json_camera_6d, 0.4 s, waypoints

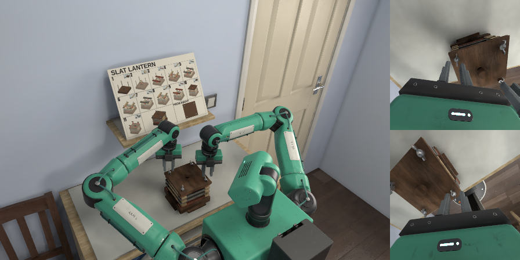R 55 193 1393, -4 81 58, 99 -3 12, 24. L -118 172 1409, -4 82 58, 100 -1 9, 24. Base. Camera 1139, 4 -81 -58
{"right": {"position": [0.055, 0.193, 1.393], "rotation": [-0.116, -0.581, 0.806, 0.992, -0.035, 0.118], "gripper": 0.024}, "left": {"position": [-0.118, 0.172, 1.409], "rotation": [-0.077, -0.579, 0.812, 0.996, -0.012, 0.086], "gripper": 0.024}, "base": [0.000, 0.000, 0.000]}

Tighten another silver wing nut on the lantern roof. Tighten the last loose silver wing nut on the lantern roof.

{"right": {"position": [0.124, 0.160, 1.424], "rotation": [-0.116, -0.579, 0.807, 0.993, -0.035, 0.117], "gripper": 0.059}, "left": {"position": [-0.162, 0.209, 1.335], "rotation": [0.030, -0.577, 0.816, 0.999, 0.050, -0.002], "gripper": 0.059}, "base": [0.000, 0.000, 0.000]}
